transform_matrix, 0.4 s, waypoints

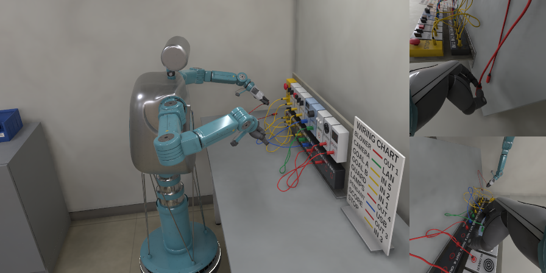R 441 -341 229, 67 1 -74, -1 100 0, 15, tips 17 26 106, 17 68 108, 6 43 74. L 634 462 62, 64 20 -74, -30 95 0, 2, tips 18 -34 107, 18 -57 108, 6 -45 62. Base. Camera 133 -1658 921, 4 90 -44, 99 -9 -9
right matrix: -0.741 -0.006 0.672 0.441 -0.003 1.000 0.005 -0.341 -0.672 0.002 -0.741 0.229; gripper: 0.015; thumb: 0.017 0.026 0.106; index: 0.017 0.068 0.108; middle: 0.006 0.043 0.074
left matrix: -0.711 -0.298 0.637 0.634 -0.219 0.955 0.201 0.462 -0.668 0.004 -0.744 0.062; gripper: 0.002; thumb: 0.018 -0.034 0.107; index: 0.018 -0.057 0.108; middle: 0.006 -0.045 0.062
base: 0.000 0.000 0.000

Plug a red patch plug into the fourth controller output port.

right matrix: -0.741 -0.005 0.671 0.441 -0.003 1.000 0.005 -0.341 -0.671 0.002 -0.741 0.229; middle: 0.006 0.043 0.073
left matrix: -0.729 -0.212 0.651 0.592 -0.160 0.977 0.139 0.444 -0.666 -0.002 -0.746 0.127; gripper: 0.000; thumb: 0.019 -0.046 0.100; index: 0.021 -0.045 0.101
